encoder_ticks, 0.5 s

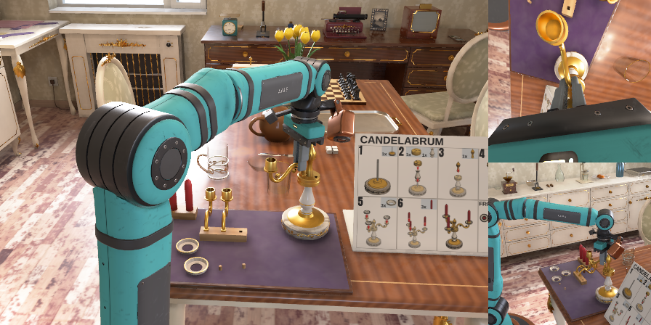R joints 52 2 96 1 83 31, 440 -484 211, 0 3 -100, 99 11 1, 10. Camera -440 -2 730, 83 -31 -46, -35 -94 0
2644,2072,3143,2062,2989,2404,10

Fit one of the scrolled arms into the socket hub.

2644,2073,3146,2062,2986,2404,26
